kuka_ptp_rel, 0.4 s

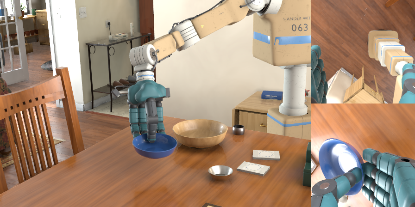R joints 20 68 45 -103 66 -39, 505 -792 109, 45 -4 -89, -89 -2 -45, 0, tips 0 -13 179, 43 9 183, 14 9 183, -14 9 183, -43 9 183. L joints 24 130 129 -44 85 -54, 284 335 434, 0 1 -100, 0 -100 -1, 156, tips 0 97 180, 43 -93 183, 14 -93 183, -14 -93 183, -43 -93 183. Torso joints 731. Camera 1868 -1067 641, -93 20 -29, 22 97 -4

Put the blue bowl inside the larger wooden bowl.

R: PTP_REL {A1 -13.01, A2 8.76, A3 16.59, A4 12.37, A5 3.57, A6 -11.05}
L: PTP_REL {A1 -0.23, A2 0.27, A3 -0.08, A4 0.11, A5 -0.22, A6 -0.23}
